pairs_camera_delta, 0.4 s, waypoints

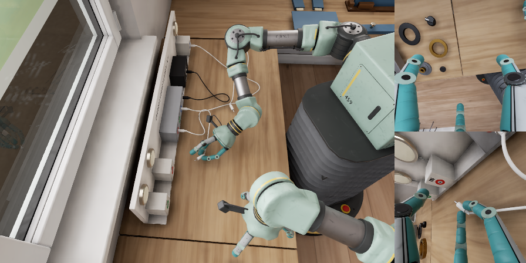R 23 92 1031, -71 65 27, 52 24 82, 50, tips 0 -73 147, 15 5 149, -7 7 148. L 150 239 665, 4 51 86, -29 -82 50, 142, tips 0 82 147, 71 -41 147, -71 -41 147. Base. Camera 1690, -4 -51 -86

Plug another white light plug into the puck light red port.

R: position x=-33 y=+46 z=-29 rotation rx=+3.2 ry=+16.7 rz=+23.2 grip=-16 thumb thumb_x=+0 thumb_y=+0 thumb_z=+0 index index_x=-8 index_y=-1 index_z=-3 middle middle_x=+7 middle_y=-1 middle_z=-3 | L: position x=+0 y=+0 z=+0 | base forward=+0 left=+0 turn_left=+0.0
